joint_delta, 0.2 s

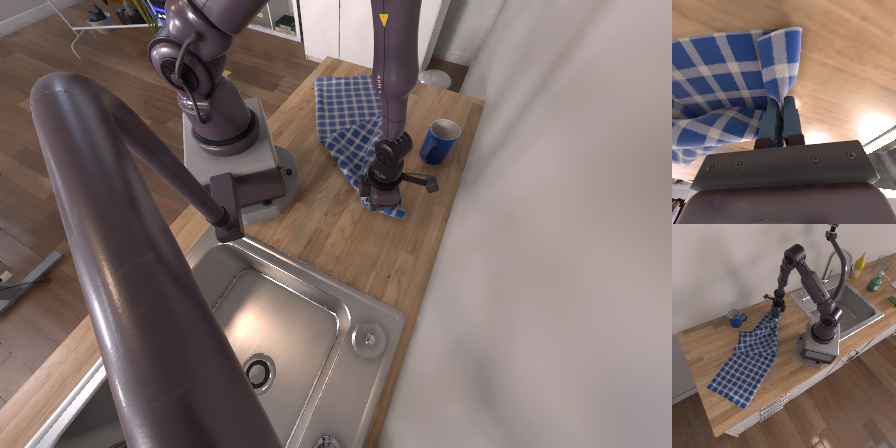R joints 22 46 -12 122 33 15 -48, 273 -179 37, 0 0 -100, -25 -97 0, 5. Camera 90 -421 506, 14 42 -90, 95 -31 0

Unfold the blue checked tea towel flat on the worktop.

R521530522488506474489502
